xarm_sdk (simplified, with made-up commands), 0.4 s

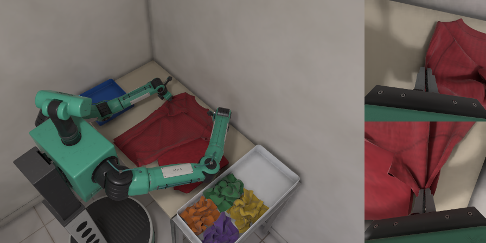R 745 -286 81, 0 1 -100, 99 13 0, 3. L 803 174 24, 42 -6 -91, -14 -99 1, 3. Base. Camera -163 -810 1543, 46 41 -79, 67 -74 0
right.set_servo_cartesian([745.2, -286.4, 81.4, 179.8, -0.5, 97.7])
right.set_gripper_position(23)
left.set_servo_cartesian([803.3, 174.2, 24.1, 179.7, -25.0, -7.9])
left.set_gripper_position(27)
base.move(0.0, 0.0, 0.0)

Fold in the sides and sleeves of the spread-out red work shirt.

right.set_servo_cartesian([740.4, -290.7, 77.5, 180.2, -0.2, 101.6])
right.set_gripper_position(13)
left.set_servo_cartesian([801.3, 182.5, 22.5, 180.0, -25.0, -8.0])
left.set_gripper_position(18)
